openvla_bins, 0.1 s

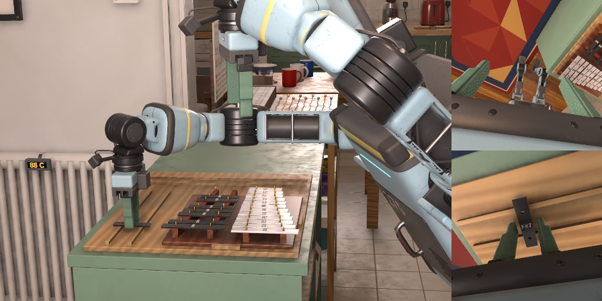R -212 157 1701, 3 97 25, 17 -26 95, 30. L 23 -81 1259, 3 97 25, -15 -24 96, 110. Base. Camera 600, -3 -97 -25

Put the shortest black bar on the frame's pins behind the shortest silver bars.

128 128 128 128 128 128 0 128 128 128 128 128 128 255 128 128 128
